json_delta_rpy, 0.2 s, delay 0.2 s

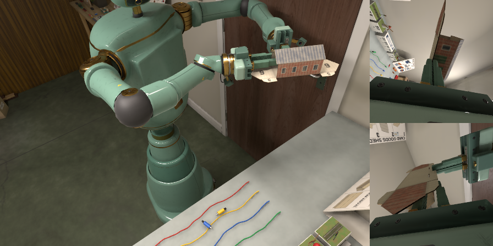R 523 35 1318, 83 56 0, -55 83 5, 20. L 560 86 1298, 55 -84 -1, 1 0 100, 1. Base. Camera 726 -659 1737, -48 56 -68, 83 55 -13

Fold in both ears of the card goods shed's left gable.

{"right": {"position": {"x": -26.1, "y": -26.2, "z": -3.0}, "rotation": {"roll": -0.7, "pitch": -0.3, "yaw": 0.0}, "grip": 0.49}, "left": {"rotation": {"roll": -0.4, "pitch": 0.7, "yaw": 0.0}, "grip": 0.00}}
